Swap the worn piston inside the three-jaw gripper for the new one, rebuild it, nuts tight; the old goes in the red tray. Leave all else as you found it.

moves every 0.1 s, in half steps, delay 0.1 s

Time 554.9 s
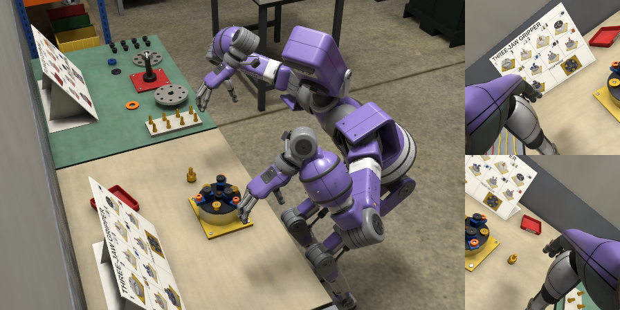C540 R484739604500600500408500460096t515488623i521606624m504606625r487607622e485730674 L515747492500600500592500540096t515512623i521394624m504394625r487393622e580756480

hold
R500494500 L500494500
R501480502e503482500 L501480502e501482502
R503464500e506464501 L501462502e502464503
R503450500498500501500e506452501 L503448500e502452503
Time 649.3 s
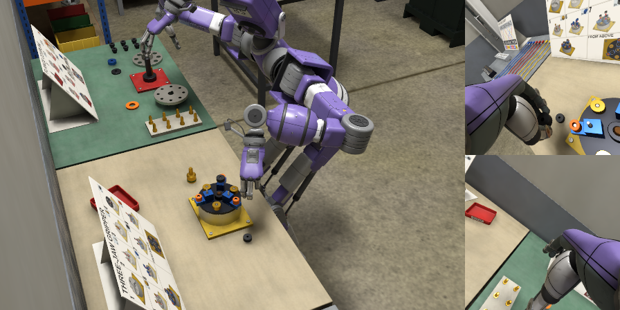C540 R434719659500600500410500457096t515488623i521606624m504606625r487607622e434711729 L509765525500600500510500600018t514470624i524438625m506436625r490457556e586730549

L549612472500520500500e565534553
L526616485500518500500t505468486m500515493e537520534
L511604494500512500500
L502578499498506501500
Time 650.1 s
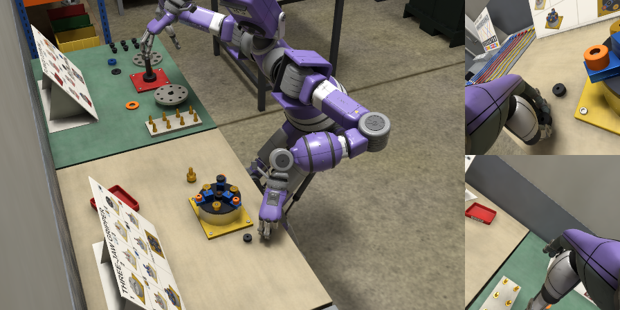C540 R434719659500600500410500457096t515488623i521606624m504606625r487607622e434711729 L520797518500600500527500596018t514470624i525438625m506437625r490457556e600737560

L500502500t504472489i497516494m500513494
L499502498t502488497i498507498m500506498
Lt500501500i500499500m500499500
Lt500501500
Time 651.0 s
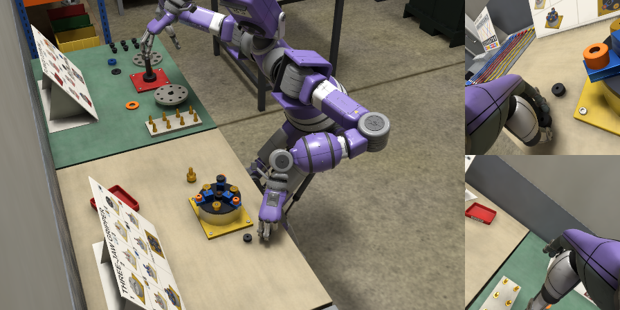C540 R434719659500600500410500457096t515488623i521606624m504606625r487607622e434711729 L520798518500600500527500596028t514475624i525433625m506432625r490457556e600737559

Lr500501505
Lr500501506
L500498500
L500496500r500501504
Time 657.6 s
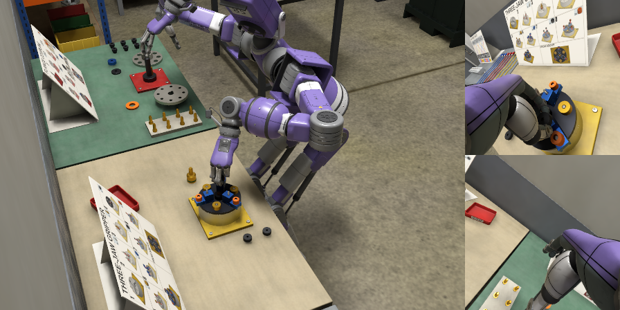C540 R434719659500600500410500457096t515488623i521606624m504606625r487607622e434711729 L485772550498600502519499598018t514470624i523438625m506437624r490458556e561720540

L500500497498382494500e387458508
L499500498498420494500
hold
L502500499499494498500
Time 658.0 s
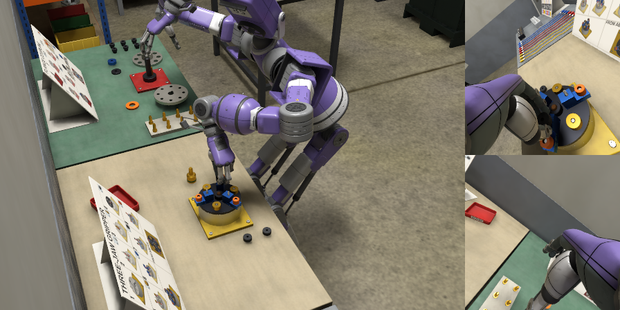C540 R434719659500600500410500457096t515488623i521606624m504606625r487607622e434711729 L485772550499600500453499589018t514470624i523438625m506436624r490458556e540713541

hold
hold
L500500500500504497500t504472489i498514495m499513495
L500498500500508497500t501489497i499506498m500505498
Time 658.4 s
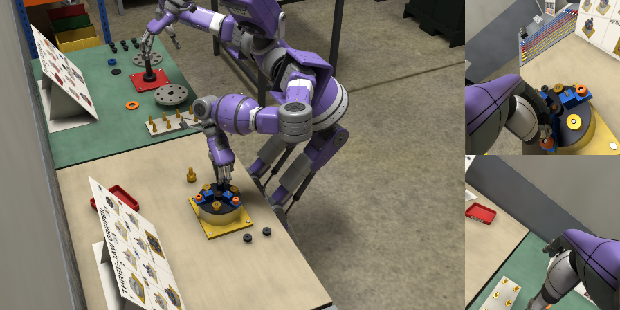C540 R434719659500600500410500457096t515488623i521606624m504606625r487607622e434711729 L485772550499600500453500588018t514470624i523437625m506436624r490458556e539713541

L501498502500518500500t500501500i500499500m501500500
L501498502500532500500t500501500i500499500m501499500
L501496502500566500500t500501500i500498500m500498500e555504495
L500496500500600500500t499501500i500498500m500498500
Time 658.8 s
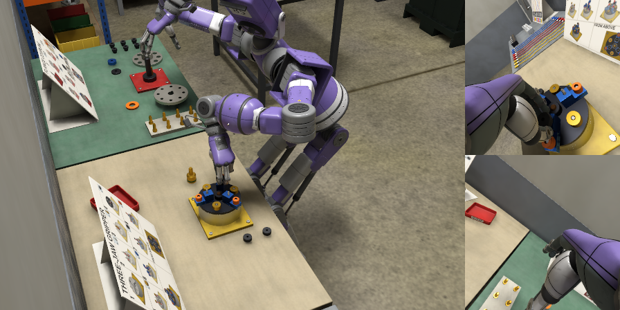C540 R434719659500600500410500457096t515488623i521606624m504606625r487607622e434711729 L485771550500600500470500595023t514472624i524435625m507435625r490458556e542713541

L503498500500618500500t499505500i500496500m500495500r500500501
L503500500501622502500t500505500m500495500r500502505
L501500502501618502500t501503500i500497500m500497500r500501505
L500500500500614503500m500500501r500501506
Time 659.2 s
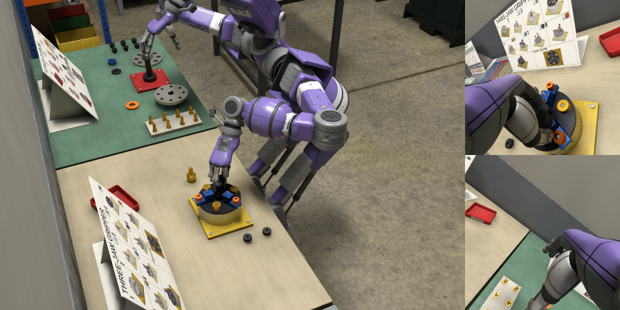C540 R434719659500600500410500457096t515488623i521606624m504606625r487607622e434711729 L485771550501600501550499587032t514477624i524431625m506429625r490459559e564720541

L502500499501610502500m500501500r500501505
L502500499501610502500
L502500499501606502500
L499500498501604502500r500500501
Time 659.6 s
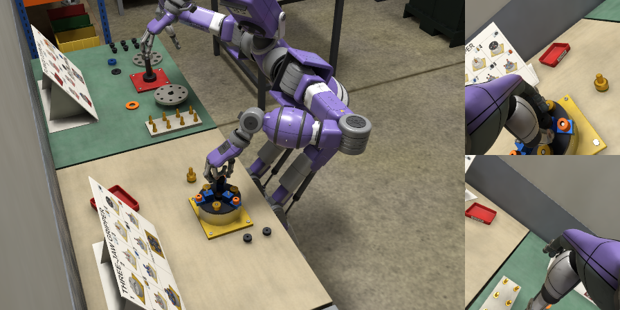C540 R434719659500600500410500457096t515488623i521606624m504606625r487607622e434711729 L485771551501600500596499527032t515477624i524430625m506430625r490460565e582729546

L499500498501602502500
L499500498503604500500
L499500498503610500500
L499500498501614502500
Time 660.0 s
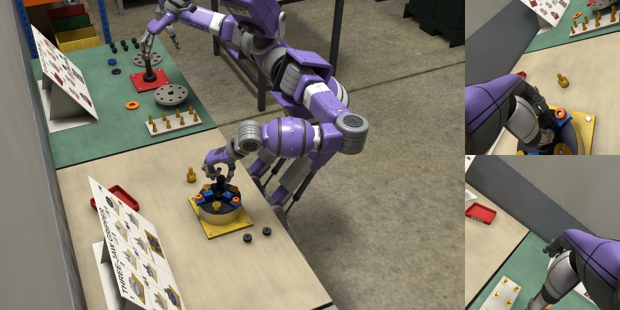C540 R434719659500600500410500457096t515488623i521606624m504606625r487607622e434711729 L485771550501600500589499455032t515477624i524430625m506430625r490460566e580728546

Re502500499 L500500500500618500500e406462474
L500500500500622500500
L499498498500624500500
L498502501500622497500e387468495
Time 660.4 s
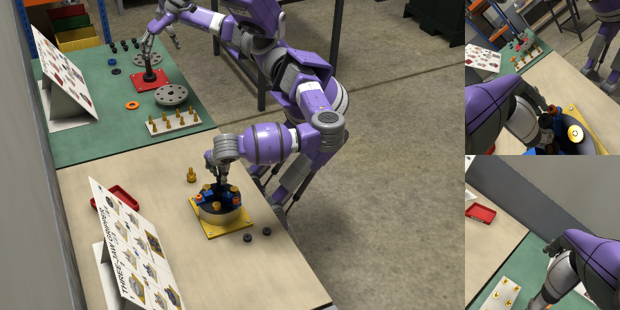C540 R434719659500600500410500457096t515488623i521606624m504606625r487607622e434711729 L485771550499600500526500403032t515477624i524430625m506430625r490460566e562721541

L498502501499620498500
L500500500499622498500e402474508
L500500500498622497500
L500502500496620498500e434480513
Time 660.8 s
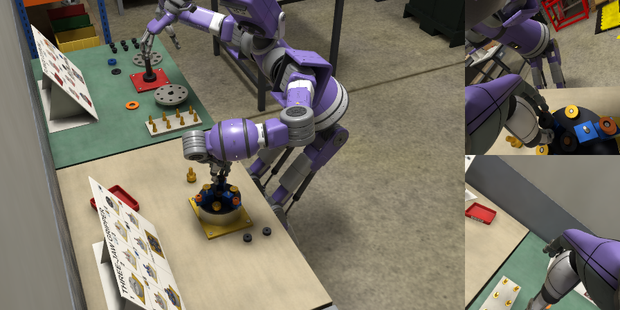C540 R434719659500600500410500457096t515488623i521606624m504606625r487607622e434711729 L485771550499600501444500417032t515477624i524430625m506430625r490460566e541716540

L500506500497614500500
L500504500499572498500
L500502500499530498500
hold
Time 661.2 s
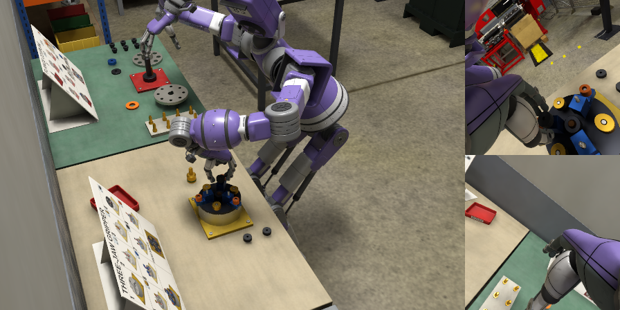C540 R434719659500600500410500457096t515488623i521606624m504606625r487607622e434711729 L485772550500600501405500468032t515477624i524430625m506430625r490460566e531714542

hold
L502500499499498498500t500498500i500503500m500502500
L500500500499496498500t500496500i500505500m500505500
L500502500500494500500
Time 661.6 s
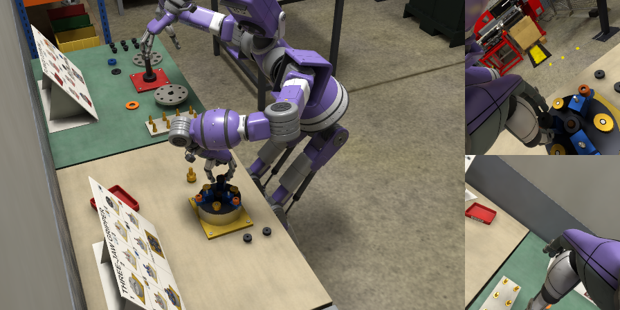C540 R434719659500600500410500457096t515488623i521606624m504606625r487607622e434711729 L485772550500600500405500468030t515476624i524432625m506431625r490460566e531714542

L500502500500492500500t500496500i500505500m500505500
L502500499500486500500t500497500i500501500m500505500
L500500500500476500500t500501500m500505500
L500500500500440500500t501494499i499504499m500503499e518498496
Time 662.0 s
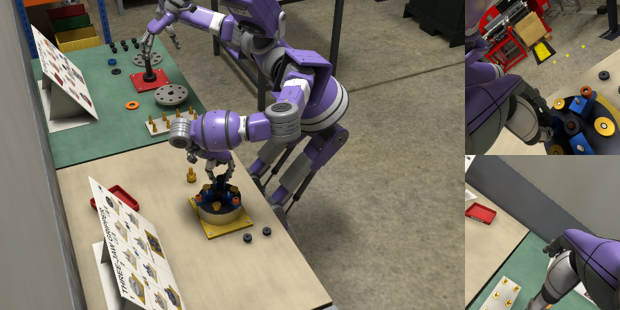C540 R434719659500600500410500457096t515488623i521606624m504606625r487607622e434711729 L485772550500600500408500460023t514473624i524435626m506436626r490460566e531714542

L499500498500404500500t503480494i498510497m499508496r500500498
L499498498498382501500t504472490i498514495m499511494r500500497
L500498500500376500500t504470489i498516495m499513494e580516488
L500498500501378502500t504469487i498518494m500514493r500500497
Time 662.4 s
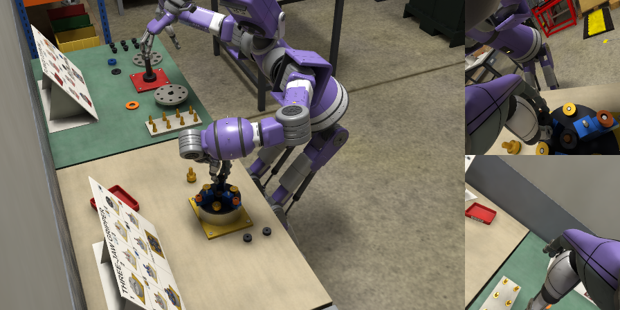C540 R434719659500600500410500457096t515488623i521606624m504606625r487607622e434711729 L485772550501600499453500412019t514471624i524436625m506438625r490460564e538715541

L500498500501376502500t505467486i497518493m500514493r500500497
L502498499501376502500
L502498499501378502500t506468486r500500497
L501498502501376502500
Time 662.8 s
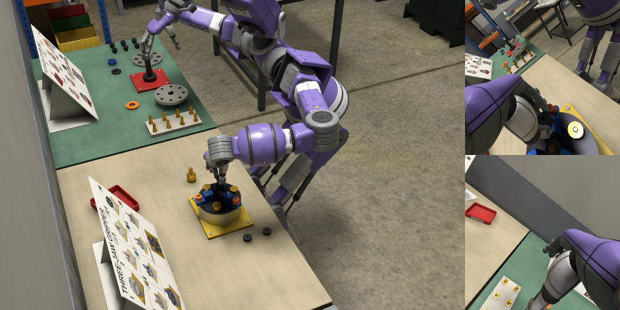C540 R434719659500600500410500457096t515488623i521606624m504606625r487607622e434711729 L485772550501600500537500407018t513470624i524437625m506438625r490460560e558720540

L501498502498378501500r500499497
L501498502498382501500
L501498502500392503500
L500498503500394503500t507468486r500499499
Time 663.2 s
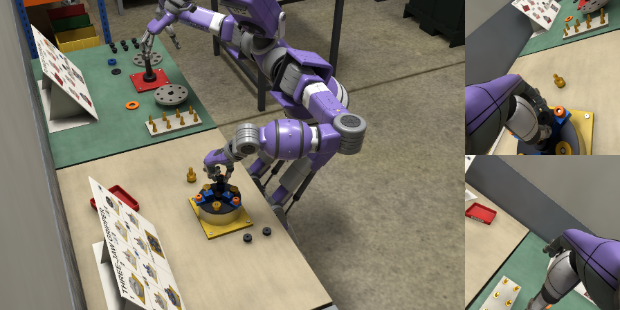C540 R434719659500600500410500457096t515488623i521606624m504606625r487607622e434711729 L485772550501600500594499465018t513470624i524437625m506438625r490459557e578727545

L500498503500396503500
L500498503498398501500
L498498504498394501500r499499499
L497498502498392501500
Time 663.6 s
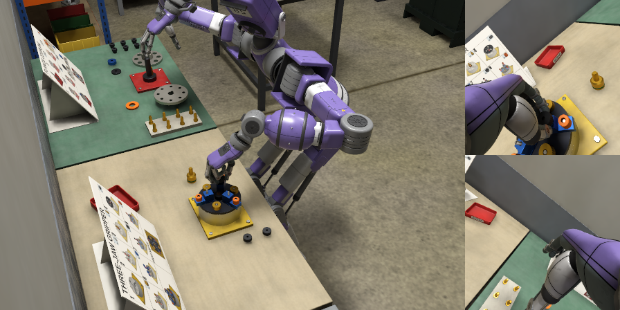C540 R434719659500600500410500457096t515488623i521606624m504606625r487607622e434711729 L485772550501600500593499537018t514470624i524437625m506438624r490458556e583729547

Re502500499 L497500502500388500500e411466468
L497500502500382500500
L497500502497378500500e366446475
L498500501497376500500
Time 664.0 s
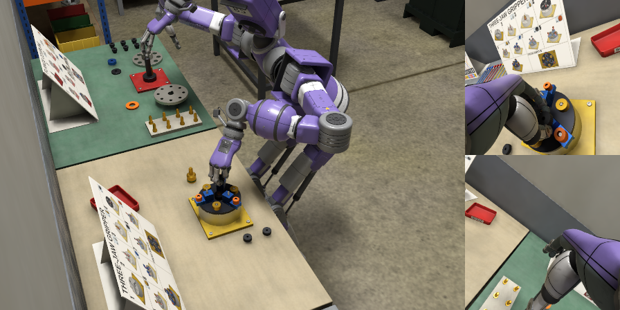C540 R434719659500600500410500457096t515488623i521606624m504606625r487607622e434711729 L485772550500600501537499593018t514470624i524437625m506438624r489457556e567723541

L498498501498378497500e375452499
L497498500499386498500e389456511
L497498500498426497500
hold
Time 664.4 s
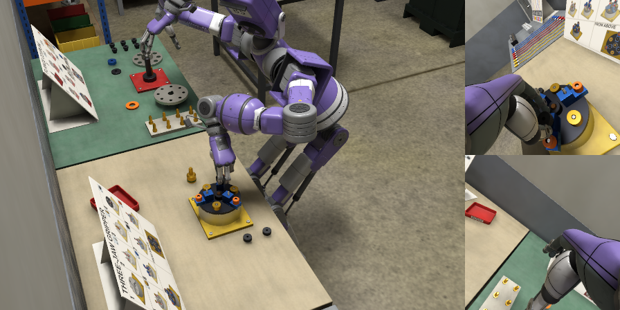C540 R434719659500600500410500457096t515488623i521606624m504606625r487607622e434712729 L485772550499600500458499591018t514470624i524437625m506438624r489457556e542713541

hold
hold
L499498498500504500500t503483494i498510497m500507497
L499498498500508500500t499500500i500501500m500501500
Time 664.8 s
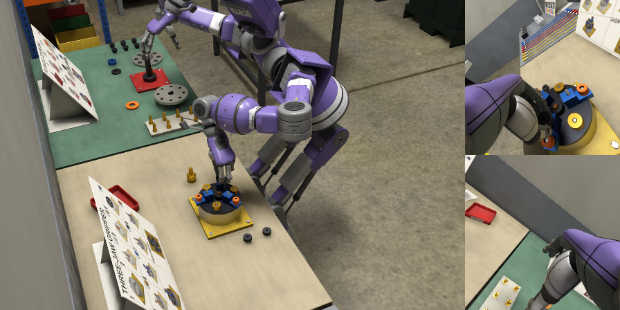C540 R434719659500600500410500457096t515488623i521606624m504606625r487607622e434712729 L485772550500600500453500588018t514470624i524437625m506438624r489457556e539712541

L499496498500518500500t500501500i500499500m500499500
L497496500500534500500t500501500i500498500m500498500
L498496501501568502500t500500499i500498500m500498500e558506496
L500498500501600502500t500501500i500497500m500498500
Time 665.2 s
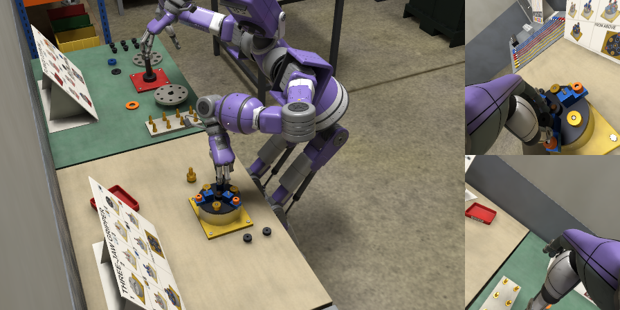C540 R434719659500600500410500457096t515488623i521606624m504606625r487607622e434712729 L485771550500600500470500595023t514473624i524435625m506436625r489457556e542713541

L501498502500616500500t500505500i500495500m500495500r500501504
L501500502500622500500t501504501i500497500m500494500r501502506
L500500500500618503500t501502500r501503507
L502500499500616503500t501500500m500499500r500501505
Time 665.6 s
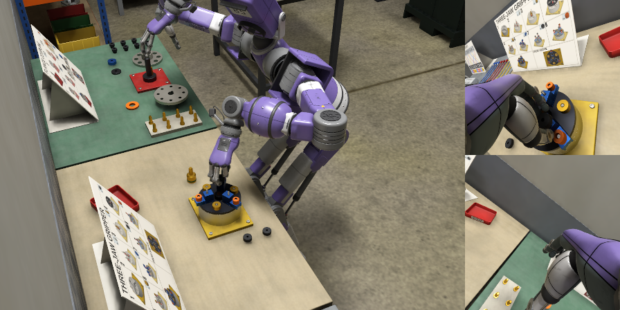C540 R434719659500600500410500457096t515488623i521606624m504606625r487607622e434712729 L485771551501600500549499587032t514477624i524431625m506430625r490459560e563720541

L502500499501612502500r500500504
L502500499501606502500
L500500500501604502500r500500502
L499500498501602502500
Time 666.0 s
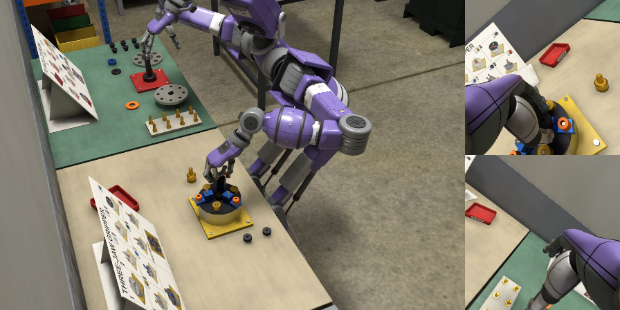C540 R434719659500600500410500457096t515488623i521606624m504606625r487607622e434712729 L485771550501600499596499527032t515477624i524431625m506430625r490460565e582729546

L499500498503602500500
L499500498503604500500
L500500500501610502500
L500500500500614500500
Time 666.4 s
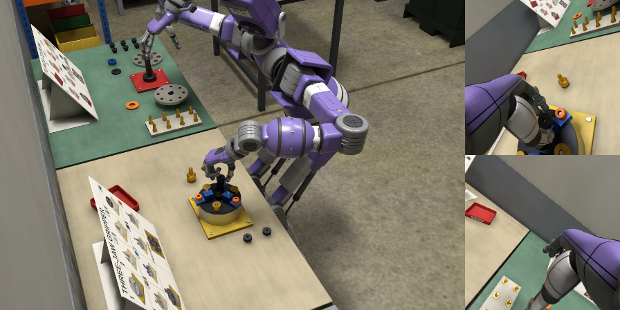C540 R434719659500600500410500457096t515488623i521606624m504606625r487607622e434712729 L485771550500600500589500455032t515477624i524431625m506430625r490460566e579728545

L500500500500618500500
L497500500502622499500e391464478
L498500501502622499500
L498500501499622498500e387468495
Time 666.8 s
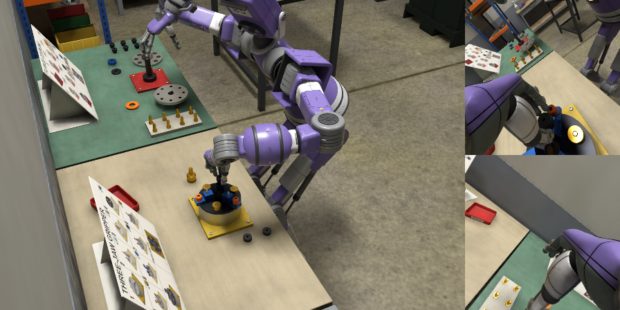C540 R434719659500600500410500457096t515488623i521606624m504606625r487607622e434711729 L485771550499600500526501403031t515477624i524431625m506430625r490460566e562722540

L500502500499622498500
L502498499499622498500e402474508
L500500500498624497500
L500502500496622498500
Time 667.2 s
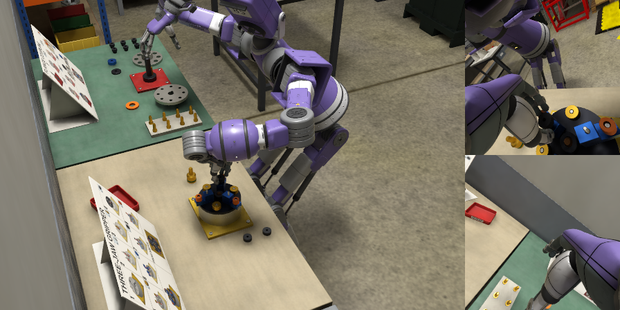C540 R434719659500600500410500457096t515488623i521606624m504606625r487607622e434712729 L485771550499600501444500417031t515477624i524431625m506430625r490460566e541717540

L500506500497614500500e447490511
L502504499499572498500
L500500500499530498500
hold
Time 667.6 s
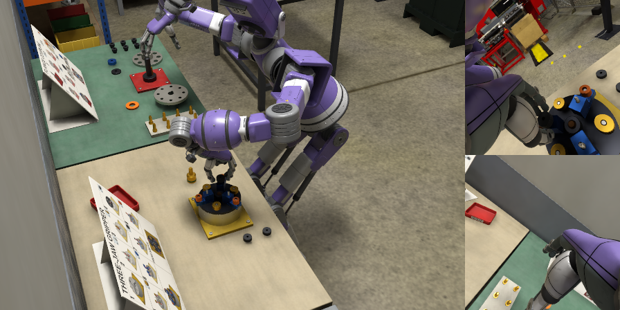C540 R434719659500600500410500457096t515488623i521606624m504606625r487607622e434711729 L485771550500600501405500468031t515477624i524431625m506430625r490460566e531714542

hold
L499500498499496498500t500498500i500503500m500502500
L499500498500494500500t500496500i500505500m500504500
L500500500500494500500i500505500
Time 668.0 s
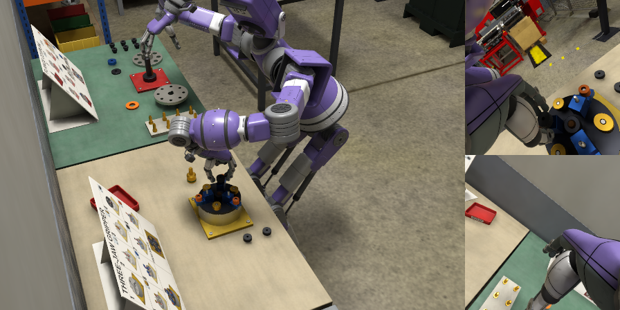C540 R434719659500600500410500457096t515488623i521606624m504606625r487607622e434712729 L485771550501600500405501467029t515476624i524432625m506431625r490460566e531714542

L502500499498492501500t500496500i500505500m500504500
L500500500498486501500t500497500i499500500m500504500
L500500500500476500500t500496500m500504500
L500500500500442500500t501495499i499505499m500502499
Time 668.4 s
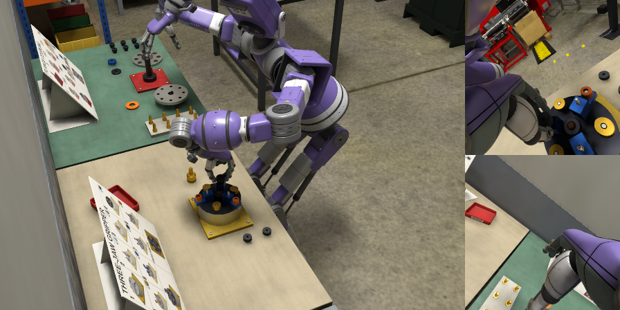C540 R434719659500600500410500457096t515488623i521606624m504606625r487607622e434712729 L485771550500600500408500460023t515473624i524435626m506435625r490460566e531715542

L500500500500404500500t502482495i499513497m500507497r500500498e542504492
L502500499500382500500t504474490i498517495m499511495r500500497
L502500499500376500500t505471489i497517494m499512495
L502500499501376502500t506468487i496518493m499513494r500500497
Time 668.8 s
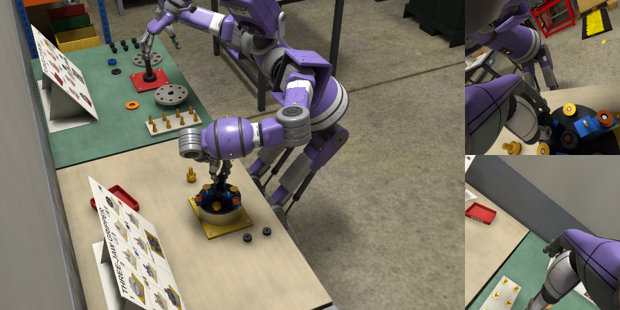C540 R434719659500600500410500457096t515488623i521606624m504606625r487607622e434712729 L485772550500600499453500412019t513470624i525436626m506437624r490460564e538716541

L500500500501376502500t506468486i497519493m500513494r500500497e607518500
L501500502501378502500
L501500502501376502500t507468485i497520492r500499497
L503500500501378502500
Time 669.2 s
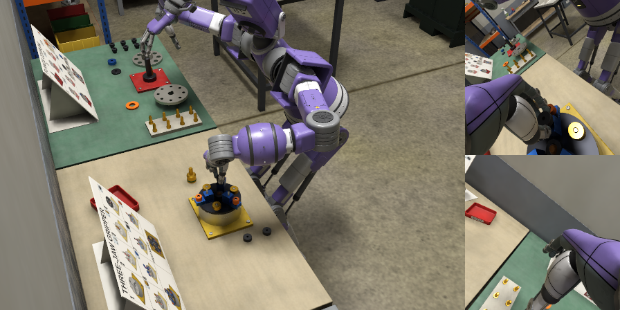C540 R434719659500600500410500457096t515488623i521606624m504606625r487607622e434712729 L485771550501600499537499407018t512470624i525437626m506438624r490460560e559720540

L503500500501378502500
L501500502500384503500t509468486r500499497
L500500503498390501500
L500500503500392500500e542520521
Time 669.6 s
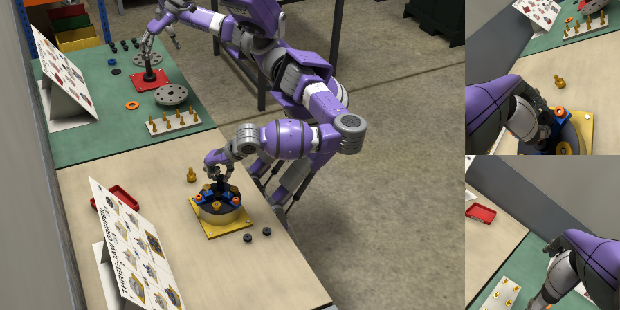C540 R434719659500600500410500457096t515488623i521606624m504606625r487607622e434712729 L485771550500600500594500465018t513470623i524437626m506438624r490458557e578727545

L498500501500396500500
L498500501498396501500
L500502503498398501500
L500502503498394501500
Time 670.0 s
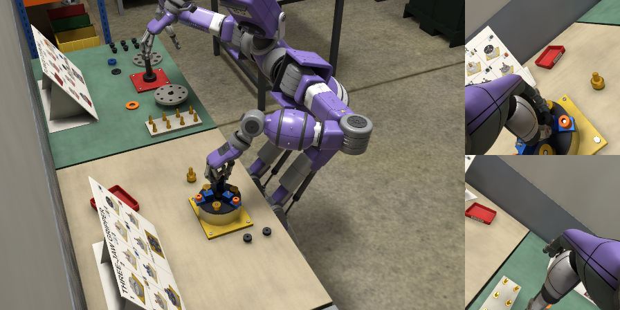C540 R434719659500600500410500457096t515488623i521606624m504606625r487607622e434712729 L485771550501600500593499537018t513470623i524437626m506438624r490458556e583729547

L497500502500386500500e411462468
Re502496503 L497502502499382498500e380448467
L497500502499376498500
L497500500496378498500e365452487
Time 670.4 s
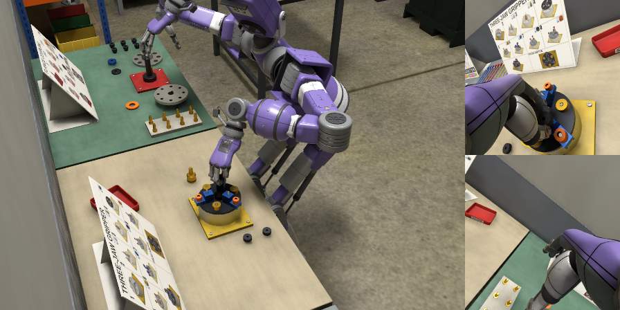C540 R434719659500600500410500457096t515488623i521606624m504606625r487607622e434711729 L485771550500600501537499593018t513470623i524437625m506438624r490458556e567722541

L497500500498380497500t510467485r500499500e375456499
L497500500498388497500e395456509
L497500500499424498500
hold
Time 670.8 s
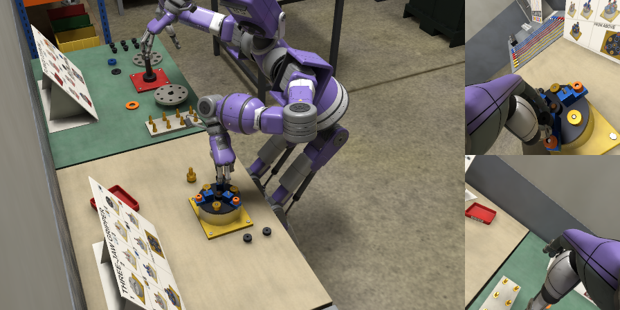C540 R434719659500600500410500457096t515488623i521606624m504606625r487607622e434711729 L485771551500600500458500591018t514470623i524437625m506438624r490457556e543713541

hold
L498500497499500498500
hold
hold
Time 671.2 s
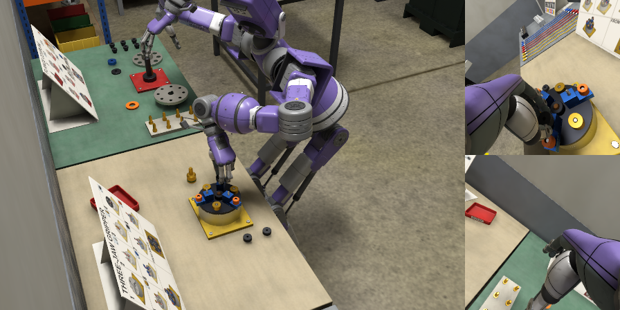C540 R434719659500600500410500457096t515488623i521606624m504606625r487607622e434711729 L485771551500600500453500588018t514470624i524437625m506439624r490457556e539712541

L499500498
hold
hold
L499500498t508467485m500510495
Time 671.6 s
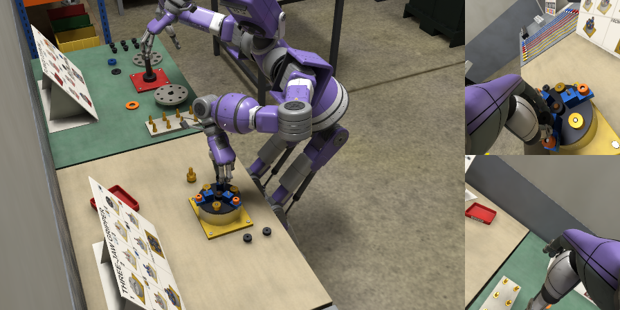C540 R434719659500600500410500457096t515488623i521606624m504606625r487607622e434711729 L485771551500600500453500588018t515470624i524436625m506439624r490457556e539712541

L500500500
hold
hold
hold
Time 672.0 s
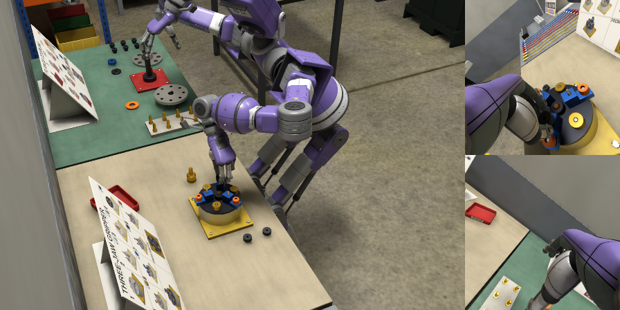C540 R434719659500600500410500457096t515488623i521606624m504606625r487607622e434711729 L486771551500600500453500588018t516470624i524436626m506439624r490457556e539712541

L500500500
hold
hold
Lt505467486i496521492m499510496
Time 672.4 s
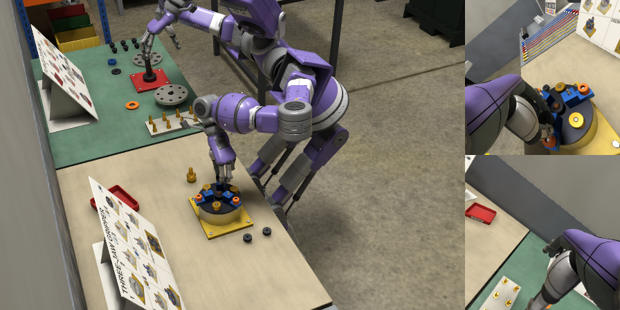C540 R434719659500600500410500457096t515488623i521606624m504606625r487607622e434711729 L486771551500600500453500588018t517470624i524436626m507439624r490457556e539712541

hold
L499500498t502481494i498512496m500505498
L496500495500504500500t500498500i501502500m501500500
L495500497500512500500t500501500i501499500m501499500
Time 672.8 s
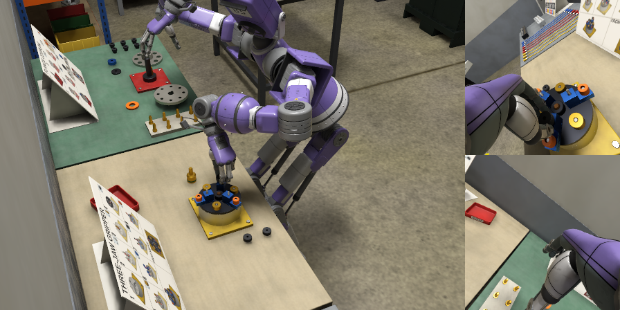C540 R434719659500600500410500457096t515488623i521606624m504606625r487607622e434711729 L486771551500600500453500588019t517471624i523435626m506439624r490457556e539712541

L496498498501522502500t501501500i501498500m500498500
L496498498501546502500t501501499i501498499m500498499
L499498498500582500500t501501500i500497500m500498500
L500498500500610500500t500504500i500496500m500495500r500501503
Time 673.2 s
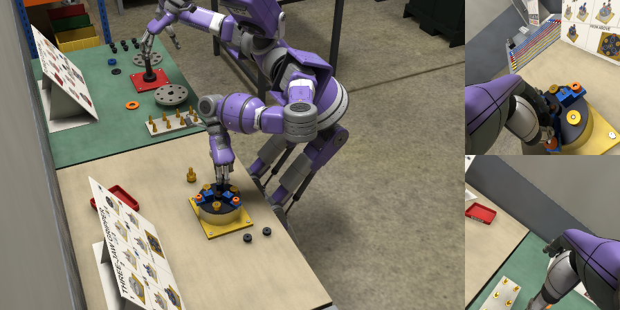C540 R434719659500600500410500457096t515488623i521606624m504606625r487607622e434711729 L485771550500600500476500597024t517474624i524433625m506435624r490457556e543713541

L501498502501620502500t499504500m500493501r500501505
L501500502501620502500t498502500r500501505
L502500499498618501500m500498501r500501505
L502500499498616501500m500501501r500501505
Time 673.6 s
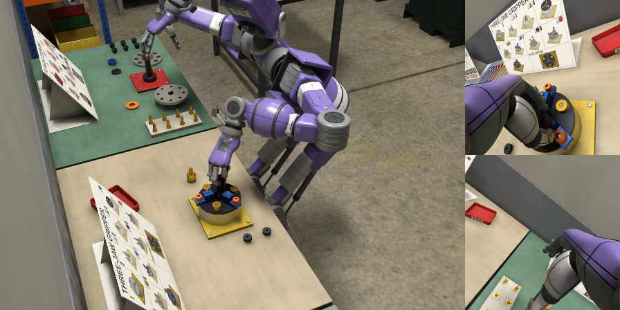C540 R434719659500600500410500457096t515488623i521606624m504606625r487607622e434712729 L485771550501600500556499583033t516477624i524430626m506429625r490458561e566721541

L502500499501612502500r500501504
L502500499501608502500m500501500
L500500497502604503500
L500500500504602502500
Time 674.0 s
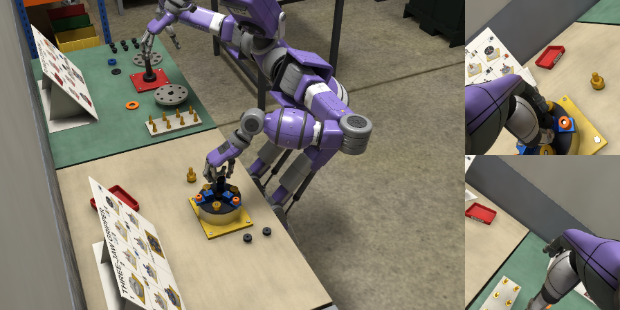C540 R434719659500600500410500457096t515488623i521606624m504606625r487607622e434712729 L485771550501600499598499519032t515477624i524430626m506430625r490459566e582729547

L500498500503602500500
L498498501501606502500
L497500500501614502500
Re502500499 L497500500502616499500e412464472
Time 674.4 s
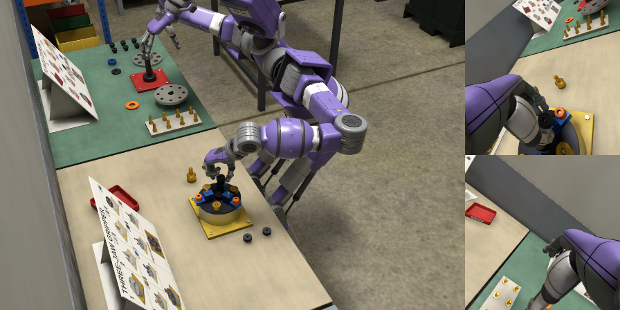C540 R434719659500600500410500457096t515488623i521606624m504606625r487607622e434711729 L485771550500600500585500448032t515477624i524430626m506430625r490459566e579727545

L497500500502618499500
L499498498500622500500e387458482
L501502502500622500500
L500498500499622498500
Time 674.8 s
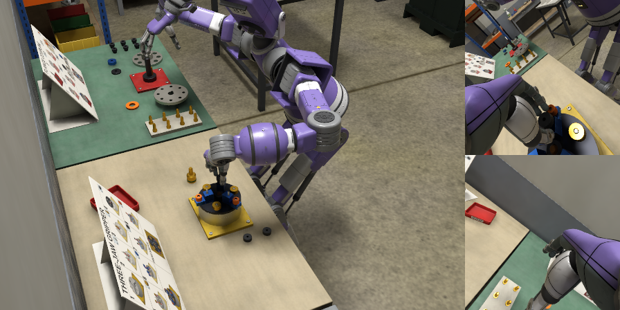C540 R434719659500600500410500457096t515488623i521606624m504606625r487607622e434712729 L485771550499600500517500402032t515477624i524430626m506430625r490459566e560720540

L500500500499622498500e397474505
L500500500499620498500
L501502502498622497500e421478513
L501506502498622497500
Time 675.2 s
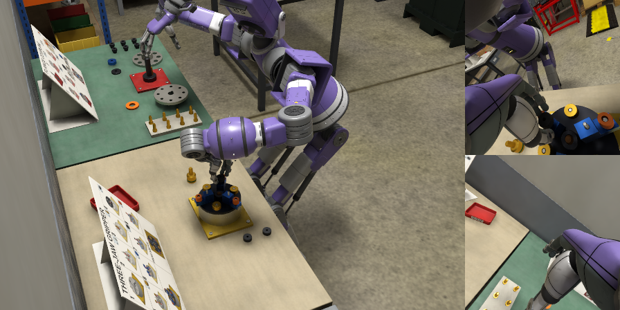C540 R434719659500600500410500457096t515488623i521606624m504606625r487607622e434711729 L485770550499600501437500422032t515477624i524430626m506430625r490459566e540715540

L500504500499602498500e457488511
L500502500499554498500
hold
hold
